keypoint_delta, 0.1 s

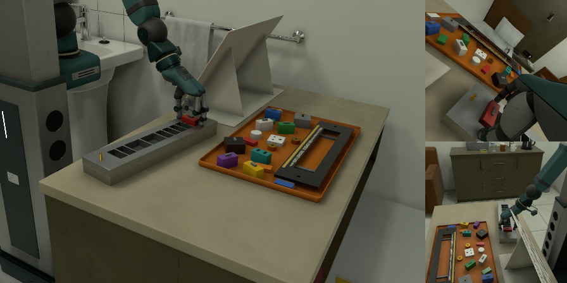R -32 421 1029, 3 100 2, 81 -1 -59, 37, tips 15 11 124, 15 82 125, 6 44 69. Base. Camera 475, 3 43 90, 100 -6 0

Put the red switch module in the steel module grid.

R500498500496500503504500497t500499500i500501500m500499504 B500500500
